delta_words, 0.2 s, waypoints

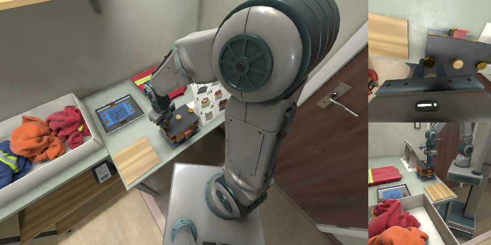R -89 544 341, 0 100 0, 62 0 78, 27. Base. Head 6 57. Camera 702, 0 84 54, 100 0 0

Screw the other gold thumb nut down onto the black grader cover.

R right 1 down 4 away 1 ccw 2 close 26 B500500500
